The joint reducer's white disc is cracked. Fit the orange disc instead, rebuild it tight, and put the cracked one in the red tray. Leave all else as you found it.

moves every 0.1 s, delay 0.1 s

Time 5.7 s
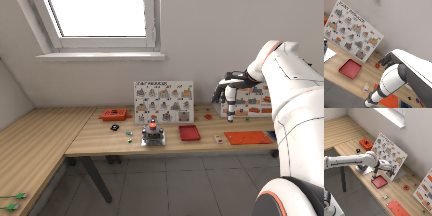C534 R572583373500600499496501600136t521485675i532648677m507649678r482617672l461632652e531536252

Rr502477446l506459435
Rl501494461
Rr501499496l500502485
R498500500t500502501i500495501m500498500r501501493l501500494
R482504502t500507501i500489501m500492500r500501494
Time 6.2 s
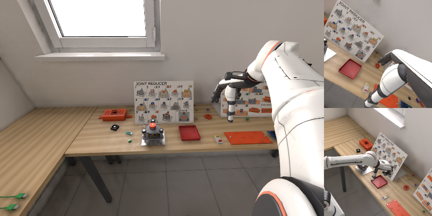C534 R572583373500600499496501600136t521484675i533648677m509649678r486556600l470555589e531536252

R464508503t500512502i500486501m500488500
R454510504t500514501i501489500m500488500
R451510504i501489500m500488500
R451511504i500489500m500488500
R451511505t500503498i500489500m500488500
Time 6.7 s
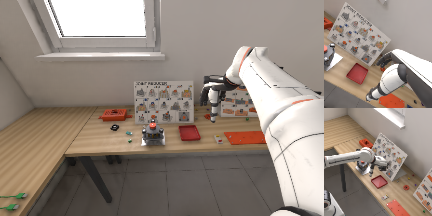C534 R554588376501600499497501600110t522501678i534630678m509634678r486557594l470555585e531537246

R451511505t500509500i500489500m500488500
R452511504t500511500i500489500m500488500
R452511504t500512500i500489500m500488500
R451511505501500502500t500510500i500489500m500488500
R452511504t500510500i500495500m500495500
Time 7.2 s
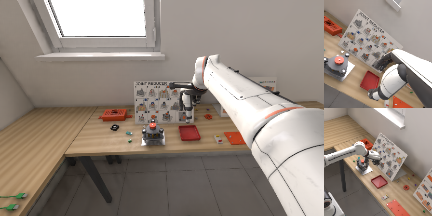C534 R527594379501600499497501600080t522512677i534612678m509614678r486557594l470555585e536537244

R453511504t500511500i500496500m500495500
R453511504t500510500m500497500
R452512504t500507499i500494499m500494499r500500498l500501499
R455511504t500499500i500499500m500499500r500500499l500501500
R459509504t500502500i500499500m500499500
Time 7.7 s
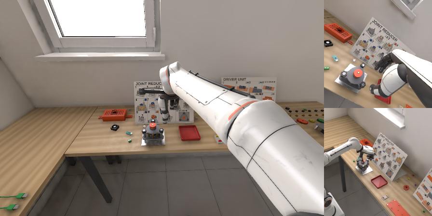C534 R501600382501600499497501600056t522527677i534604678m509605678r486557594l470555585e538536251

R465507503t500501500i500502500m500501500r500500501
R474506502
R486503501
Ri500501500
hold
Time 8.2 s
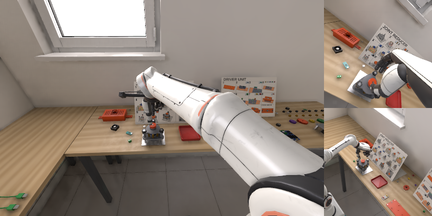C534 R484604383501600500497500600055t522528676i534604678m509605677r486557594l469556585e536535259

hold
hold
hold
hold
R502499500
hold
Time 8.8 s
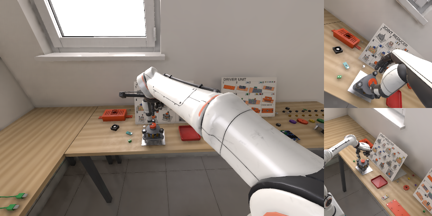C534 R484604383500600500497500600055t522528676i534605678m509605677r486557594l469556585e536535259

hold
hold
R501499499
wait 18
R505509495
R509518491
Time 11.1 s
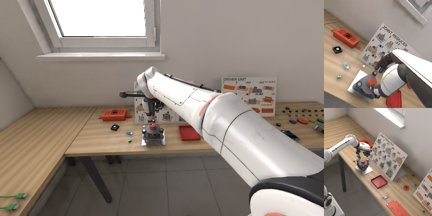C534 R485605383500600500497500600055t522528676i534605678m509605677r486557594l469556585e536535259

R508520493
R505518496
R502514498
R501510499
R501505499
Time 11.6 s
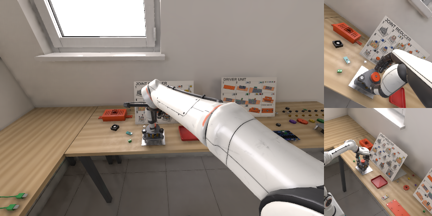C534 R487615381500600500497500600055t522528676i534605678m509605677r486557594l469556585e538536256

hold
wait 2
Rt500502500i500498500m500498500
Rt500504500i500495500m500496500
Rt500504500
Rt500504500i500495500m500496500
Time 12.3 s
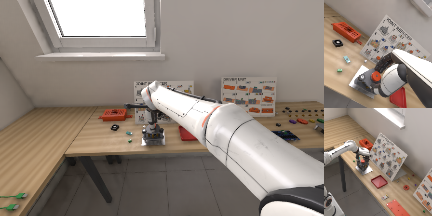C534 R487615380500600500497500600050t522531676i534601678m509602677r486557594l469556585e538536256

Rt499503500i500496500m500496500
Rt499503500i500496500m500496500
Rt500503500i500496500m500496500
Rt500504500i500496500m500496500
Rt500504500i500495500m500496500
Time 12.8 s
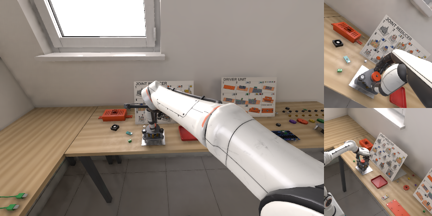C534 R487615380500600500497500600039t521535676i534595678m508596677r486557594l469556585e538536256

Rt500504500i500495500m500496500
Rt500504500i500501500m500496500
Rt500499500m500501500
Rt500505499i499496499m500498499r500500499l501500499
Rt501511497i499492498m500495498r500500496l501500496
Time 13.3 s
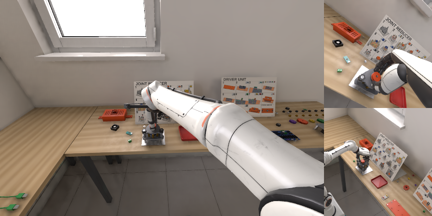C534 R487615381500600500497500600034t521539677i534594678m508593678r486557594l469556585e538536256

Rt501507498i499494499m500496499
Rt501508498i499494499m500496499r500500496l501501496
Rt501510498m500495499r500500496l501501496
Rt501511497i499493498m500495498r500501496
Rt501512497i499492498m500494498r500501496l500501497
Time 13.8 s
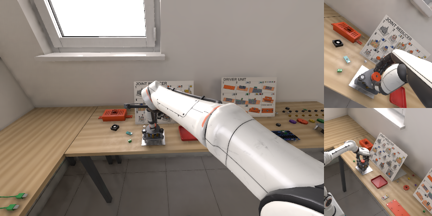C534 R487615381500600500497500600030t521540676i534592678m509592678r486557588l470557579e538536256

Rt501512497r500501496l500501497
R500498500t501513497r500501496l500501497
R500495500i499492498m500494498r500501496l500501497
R501492500l500501497
R501490499t502514497i499492498m500493498r499502498
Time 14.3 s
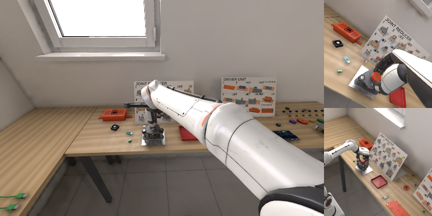C534 R487614381500600500497500600030t521541676i534591678m509592677r486558582l469559574e538536256

R501488499
R501487499i498491498r499502499
R501486500t502515496r500502499
R501487500m500493497
R501492500
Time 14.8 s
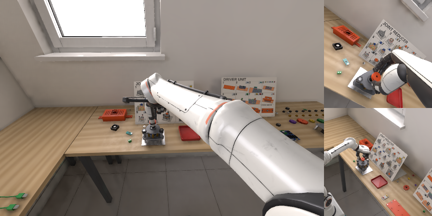C534 R487608381500600500497500600029t521540676i534591678m509591678r486560580l469559573e538536255

Rt503516496
Rt503517496i499491497
hold
Rm500493497
hold
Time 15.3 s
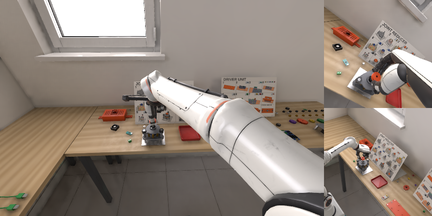C534 R487606381500600500497500600029t521540676i534591678m509591677r486561580l469559572e538536255

hold
hold
R484499496
R467499492
R456500490
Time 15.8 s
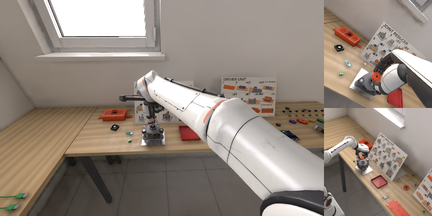C534 R482606380500600500497500600029t521540676i534591678m509591677r486561580l469559572e538536256

R452500490
R451500489
R451500489500500501500
R450500489
R452500489
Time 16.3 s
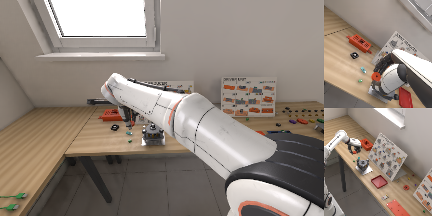C534 R456607375501600501498499600029t521540676i534591678m509591677r486561580l469559572e532536265

R452500489
R453502490
R459511491
R467523493
R482537496
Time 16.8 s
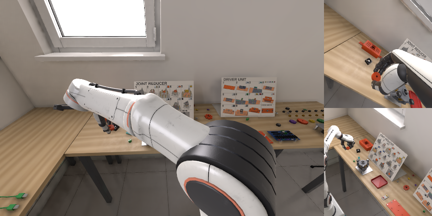C534 R431610370501600501498499600029t521540676i534591678m509591677r486561580l469559572e519538273

R495545498
R502545499
R503541500
R502533500
R502525500
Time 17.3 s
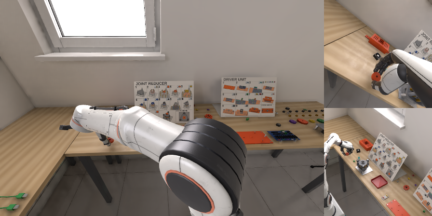C534 R427633369501600500497500600029t521541676i534591678m509591677r486561580l469559572e513540277

R502515499
R502510499
R501507500
R501506500
hold
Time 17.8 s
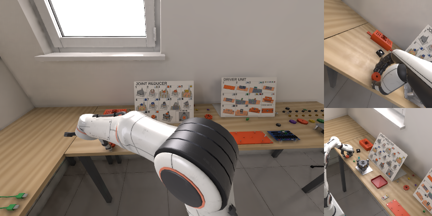C534 R427641369500600500497500600029t521540676i534590678m509591677r486561580l469559572e511541278

hold
Rt503513497i499493498m499495498
Rt501504499i500498499m500498499
Rt500499500i500501500m500501500
Ri500501500
Rt500498500i500502500m500501500
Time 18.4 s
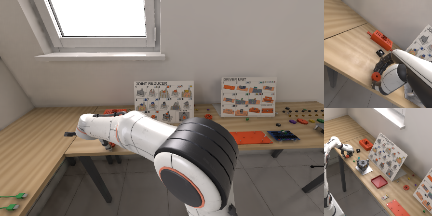C534 R427641369500600500497500600031t521540676i535592678m509593677r486561580l469559572e511541278

Rt500497500i500502500m500502500
Rt500493500i499507500m500506500r500499502l500499502
Rt500488501i499512500m500511500r500498506l500500504
Rt500486501i499513500m500508500r500498505l500498504
Rt500487501i499510500r500498509l501497508
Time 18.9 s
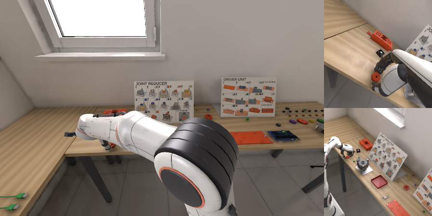C534 R427641369500600501497499600045t521535676i534601678m509602677r486559584l469559575e511541278

Rt500489501i500502500
R501497499i500497500r500499507l500501504
R500490499t500501500l501500503
R500484499500500500500i500501500
R501481499t501514499i500498500m500496500r500500499l501499500
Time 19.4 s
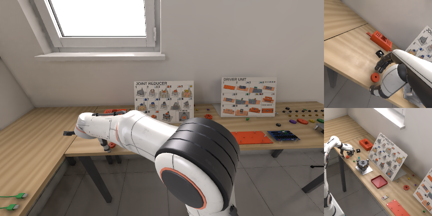C534 R427638369500600501497499600058t521525677i533604678m509604677r486557593l469556583e512541278

R501479500t500502500i500499500m500500501r500500501l500499501
R501478500t500505500i500497500m500498500r499500500
R501486500t500497500i500499500m500502500r500500501
Rt500499500m500501500
hold
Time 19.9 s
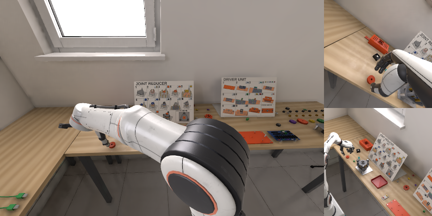C534 R427629369500600500497500600050t522531676i533603678m509602678r486557594l469555584e514540277

hold
R501499499i501501500
Rt500495501i500507502m499494497
Rt499481503i496522503m498476482
Rt500466502i493531502m499462456
Rt500462498i492535497m500467444
Rt501473496i492524495m502484454
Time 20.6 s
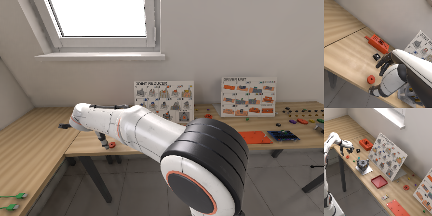C534 R427630369500600500497500600069t521511679i530625681m507577657r486557594l469555585e514540277

Rm501496476
Rm501498491
Rm500501494
hold
R501498500t499506502i499492502
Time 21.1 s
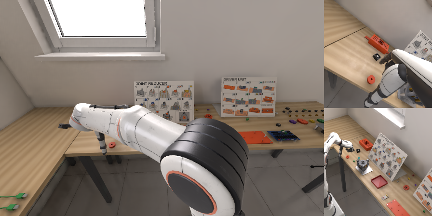C534 R427630369500600500497500600099t522484675i522649676m509560609r486557594l469555585e514540277

R501488500t499512502i499486502m500500499
R501474500t500515501i500483501
R502461499i500488500
R505454499i500489500
R519463498i500494500
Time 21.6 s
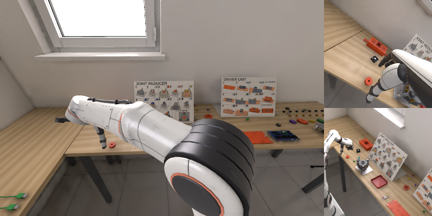C534 R427620369500600500497500600076t521499678i521630678m509562606r486557594l469555585e515539275

R536478496t499501498i500495500
R548491495t499508500i500495500
R551496495t500512500i500496500
R551499495t500508500i500491500m500500499r500500499l501501499
R552499495t500499500i500499500m500501500r499500500l501500500
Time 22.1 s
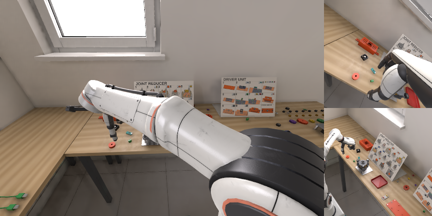C534 R446609367499600500497500600062t521508677i521621678m509562606r486557594l469555585e530536266

R552499495t500501500m500501500
R552499495t500502500i500504500m500500501r500500501
R552499495
R551499496
R552499496
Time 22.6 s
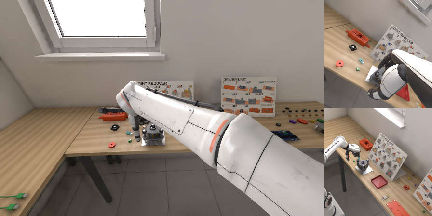C534 R474609364499600500497500600058t521512677i521620678m509562606r486557594l470555585e544536250

R553499495m500500499
R548499495
R542499497
R528499498
R511500499
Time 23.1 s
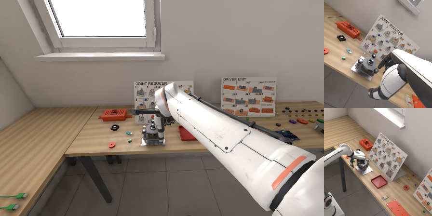C534 R500609361499600500497500600057t521512677i521620678m509562605r486557594l470555585e546540233

hold
hold
hold
R501500500
hold
